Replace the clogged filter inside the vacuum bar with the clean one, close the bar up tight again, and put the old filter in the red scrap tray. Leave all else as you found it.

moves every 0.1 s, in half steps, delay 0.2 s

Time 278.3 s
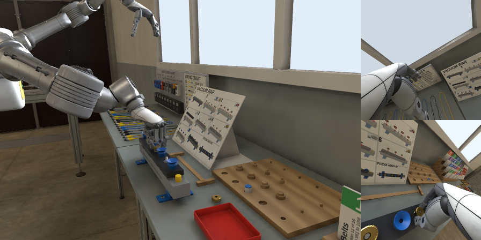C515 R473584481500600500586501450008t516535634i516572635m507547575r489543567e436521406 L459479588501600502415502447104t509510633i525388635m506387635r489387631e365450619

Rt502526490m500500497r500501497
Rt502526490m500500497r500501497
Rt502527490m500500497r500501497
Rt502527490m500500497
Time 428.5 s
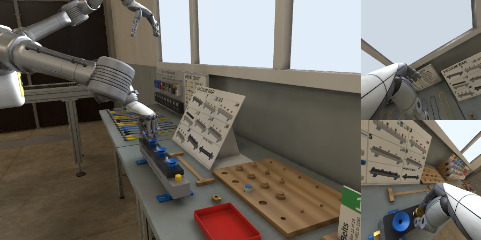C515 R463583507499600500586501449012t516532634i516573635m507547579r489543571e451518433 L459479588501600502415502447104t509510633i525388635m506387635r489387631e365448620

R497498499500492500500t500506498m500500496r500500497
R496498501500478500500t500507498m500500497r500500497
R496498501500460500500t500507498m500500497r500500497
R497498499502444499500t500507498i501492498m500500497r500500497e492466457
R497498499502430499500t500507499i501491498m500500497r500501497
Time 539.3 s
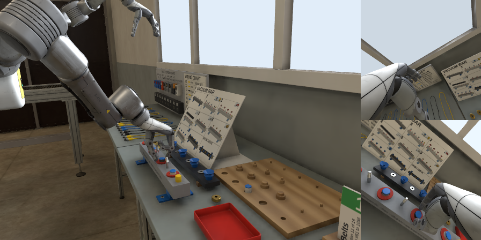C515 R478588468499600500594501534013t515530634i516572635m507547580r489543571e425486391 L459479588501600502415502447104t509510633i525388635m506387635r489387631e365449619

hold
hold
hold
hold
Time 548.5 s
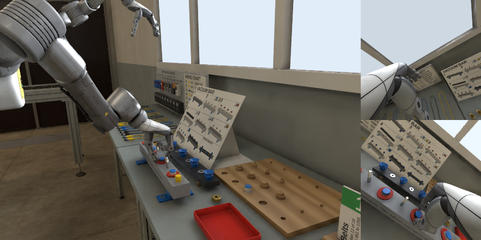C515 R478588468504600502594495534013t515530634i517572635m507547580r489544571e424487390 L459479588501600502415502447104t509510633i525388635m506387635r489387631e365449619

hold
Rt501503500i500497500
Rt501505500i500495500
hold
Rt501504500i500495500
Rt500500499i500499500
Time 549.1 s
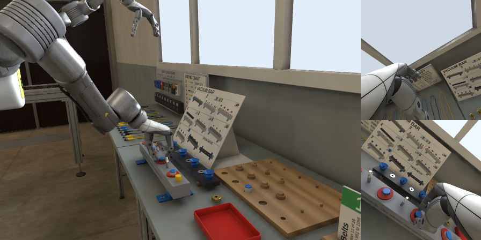C515 R478588468504600502594495534008t516533634i517568636m507547580r489544571e424487390 L459479588501600502415502447104t509510633i525388635m506387635r489387631e365449619

Rt500504499i500495499m500500499r500500499
Rt500508498i501491497m500500496r500500497
Rt500508498
Rt500508498i501491497m500500497r500500497
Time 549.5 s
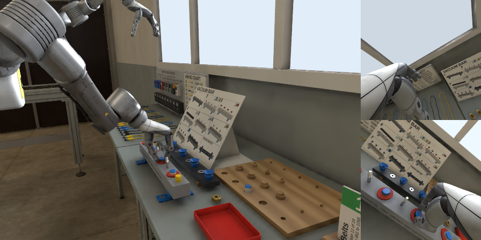C515 R478588468504600502594495534006t516535634i517566636m507547579r489544570e424487390 L459479588501600502415502447104t509510633i525388635m506387635r489387631e365449619

Rt500508498i501492498m500500497r500500497
Rt500508498m500500497r500500497
Rt500508498m500500497r500500497
Rt500508498m500500497r500501497
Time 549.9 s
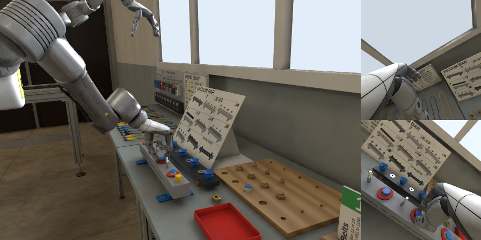C515 R478588468504600502594495534006t516535634i517566635m507547574r489544566e424487390 L459479588501600502415502447104t509510633i525388635m506387635r489387631e365449619

hold
Rt500508498m500500497r500501497
hold
R497498499t500508498m500500497r500501498
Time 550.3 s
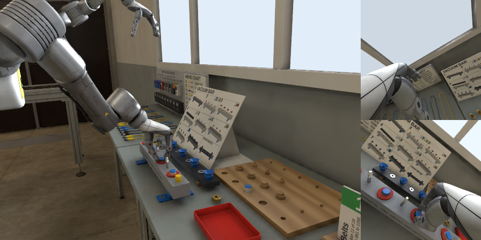C515 R478588468504600502594495534006t516535634i517566636m507548571r489545563e424487390 L459479588501600502415502447104t509510633i525388635m506387635r489387631e365449619

hold
R500496500
hold
R497494499
R496492501
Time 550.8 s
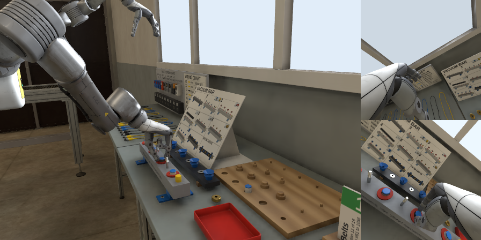C515 R478588468504600502594495534006t516535634i517566636m507548568r489546561e424487390 L459479588501600502415502447104t509510633i525388635m506387635r489387631e365449619

R496492501
R497492499
R497492499t500508498m500501499r500501499
R498492501t500508498
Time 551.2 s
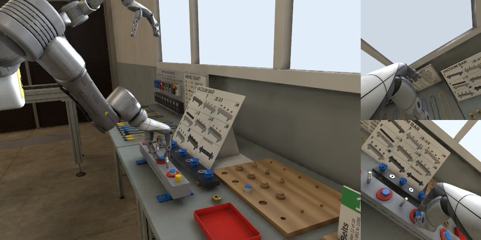C515 R478587468504600502594495534006t516535634i517566636m507548568r489546561e424486390 L459479588501600502415502447104t509510633i525388635m506387635r489387631e365449619

R498492501t500508498
Rt500508498
R496494501t500508498
Rt500508498
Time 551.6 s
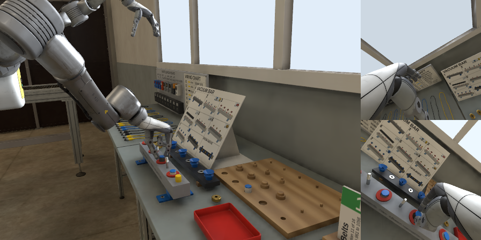C515 R478586468504600502594495534006t516535634i517566635m507549568r489547560e424485390 L459479588501600502415502447104t509510633i525388635m506387635r489387631e365449619

R497496499t500508498
Rt500508498
Rt500508498
Rt500508498
Rt500508498
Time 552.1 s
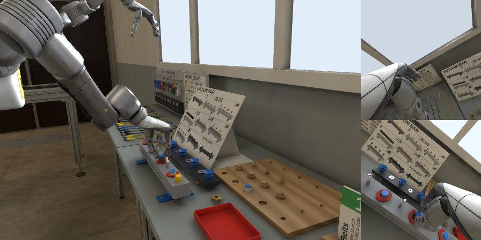C515 R478586468504600502594495534006t516535634i517566635m507549568r489547560e424485389 L459479588501600502415502447104t509510633i525388635m506387635r489387631e365449619

Rt500508498
Rt500508498
R496496501t500508498
R496494501t500508498
R497492499t500508498
R497492499t500508498
R497490502t500508498
R497488502t500508498
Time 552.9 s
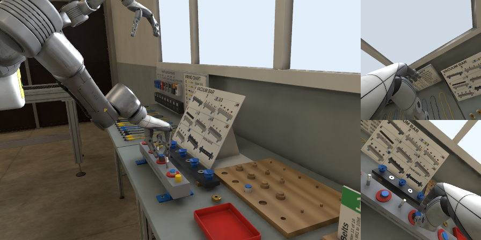C515 R478585468504600502594495534006t516535634i517566635m507549568r489547560e423484389 L459479588501600502415502447104t509510633i525388635m506387635r489387631e365449619

R497488499t500508498
R497488499t500508498
R497486499t500508498
R498486501t500508498
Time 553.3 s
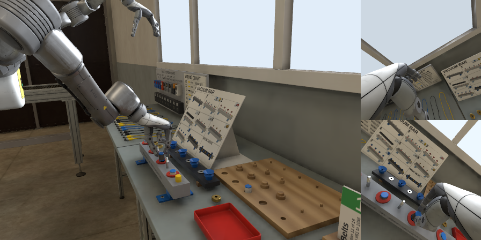C515 R478583468504600502594495534006t516535634i517566635m507549568r489547560e423483389 L459479588501600502415502447104t509510633i525388635m506387635r489387631e365449619

R498486501t500508498
R498488501t500508498
R497488499t500508498
R497488499t500508498
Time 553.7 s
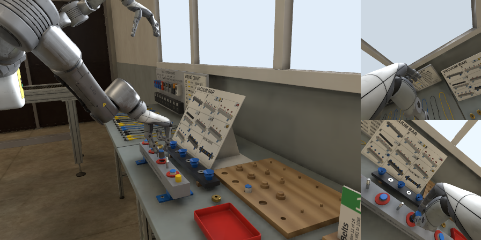C515 R478581468504600502594495534006t516535634i517566635m507549568r489547560e422482389 L459479588501600502415502447104t509510633i525388635m506387635r489387631e365449619

R497488499t500508498
R496490501t500508498
R497492502t500508498
R498492501t500508498
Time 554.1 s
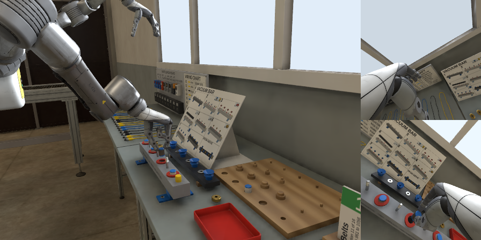C515 R478579468504600502594495534006t516535634i517566635m507549568r489547560e422480389 L459479588501600502415502447104t509510633i525388635m506387635r489387631e365449619

Rt500508498
R497494499t500508498
Rt500508498
Rt500508498
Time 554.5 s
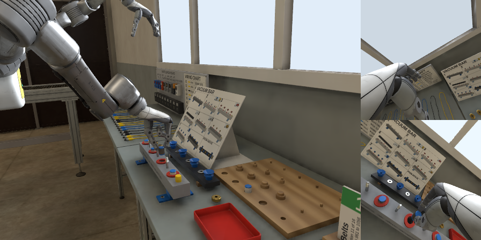C515 R478578468504600502594495534006t516535634i517566635m507549568r489547560e421480389 L459479588501600502415502447104t509510633i525388635m506387635r489387631e365449619

R497498502t500508498
Rt500508498
R498496501t500508498
R500494500t500508498
R503488501t500508498
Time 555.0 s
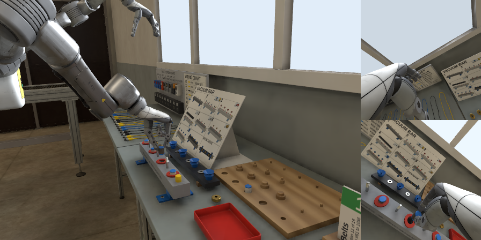C515 R478578468504600502594495534006t516535634i517566635m507549568r489547560e421480389 L459479588501600502415502447104t509510633i525388635m506387635r489387631e365449619

R506482501t500508498
R511476498t500508498
R516474489t500508498
R521476478498500501500t500508498
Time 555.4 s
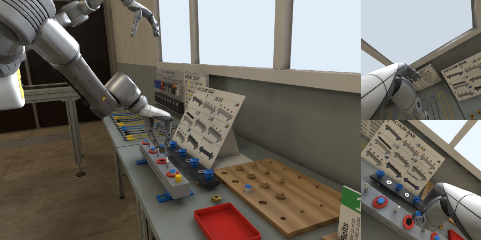C515 R479576468504600502594495534006t516535634i517566635m507549568r489547560e421478389 L459479588501600502415502447104t509510633i525388635m506387635r489387631e365449619

R524480469t500508498
R528484459t500508498
R529488451t500508498
R527492445t500508498
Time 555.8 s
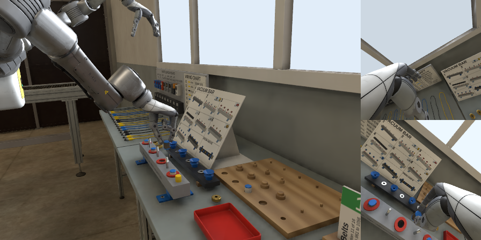C515 R484572463503600502594496534006t516535634i517566635m507549568r489547560e418474388 L459479588501600502415502447104t509510633i525388635m506387635r489387631e365449619

R528496439t499508498
R530500438t499508498
R532502434498500501500t499508498
R534500433t500509497i502491497
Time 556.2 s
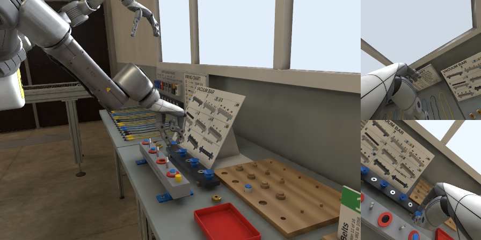C515 R491571451503600502594496534006t516535634i517566635m507549568r489547560e415470387 L459479588501600502415502447104t509510633i525388635m506387635r489387631e365449619

R536498432t500504499
R496498501t499495502i499506502m500499509r500497508
Rt499497502i499503502m500499513r500497512
Rt500500502i499502502
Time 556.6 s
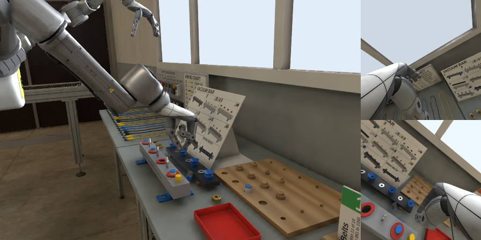C515 R498571438502600501594497534000t517543632i518558633m507548568r489547560e414469386 L459479588501600502415502447104t509510633i525388635m506387635r489387631e365449619

R497496502500500500500t501503501i500498501
Rt501505500i500496500r500500501
Rt501505500i501495500
Rt500501500
